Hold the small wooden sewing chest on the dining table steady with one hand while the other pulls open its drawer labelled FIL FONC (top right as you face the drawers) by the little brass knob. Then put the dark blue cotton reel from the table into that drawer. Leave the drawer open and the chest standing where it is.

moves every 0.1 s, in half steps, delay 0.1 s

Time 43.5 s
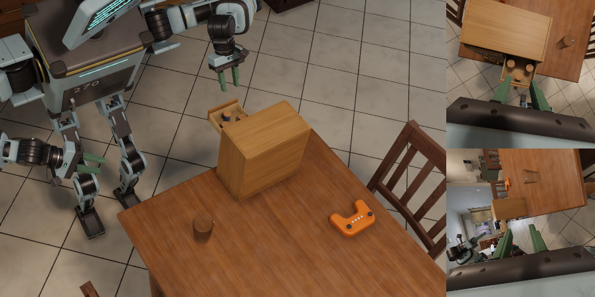C552 R432847499588544517461588474035e307814496 L529825569521592468417500445039e542799656

done
